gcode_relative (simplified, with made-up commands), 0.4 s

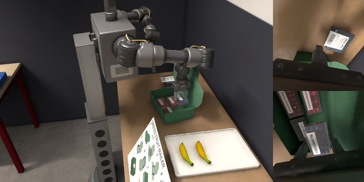R 433 -70 912, 0 -1 -100, 100 1 0, 57. L 369 269 952, 20 0 -98, 98 0 20, 0. Base. Camera -151 -1258 1835, 20 81 -55, 96 -27 -5

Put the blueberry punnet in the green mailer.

T1 G91 G1 X-0.7 Y8.6 Z-3.4 A0.0 B0.0 C0.0 S52.6
